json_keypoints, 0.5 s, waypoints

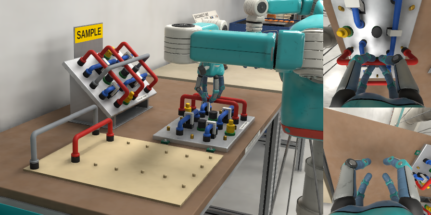R 337 -363 153, 0 0 -100, 54 84 0, 41, tips 0 -27 123, 27 0 124, 0 27 123, -27 0 123. L 375 8 98, 0 0 -100, 71 71 0, 16, tips 0 14 122, 14 0 122, 0 -15 122, -15 0 122. Base. Camera -67 1396 477, 38 -88 -27, -91 -41 3
{"right": {"points": [336.8, -362.8, 273.2, 320.2, -389.1, 153.4, 353.1, -337.3, 153.1], "thumb": [0.0, -27.3, 123.2], "index": [27.3, 0.0, 123.6], "middle": [0.0, 27.5, 123.3], "ring": [-27.2, 0.0, 123.5]}, "left": {"points": [374.7, 7.9, 218.4, 387.7, 20.1, 98.4, 362.5, -5.0, 98.4], "thumb": [0.0, 13.9, 122.0], "index": [13.9, 0.0, 121.9], "middle": [0.0, -15.1, 121.6], "ring": [-15.0, 0.0, 122.3]}, "base": [0.0, 0.0, 0.000]}

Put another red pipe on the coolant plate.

{"right": {"thumb": [0.0, -27.0, 123.2], "index": [27.4, 0.0, 123.5], "middle": [0.0, 27.6, 123.3], "ring": [-26.5, 0.0, 123.4]}, "left": {"points": [375.6, 9.2, 215.2, 382.3, 16.7, 95.2, 367.6, 1.7, 95.3], "thumb": [0.0, -9.0, 107.0], "index": [-16.1, 1.0, 98.9], "middle": [-2.0, 15.9, 98.7], "ring": [17.9, 1.0, 96.3]}}
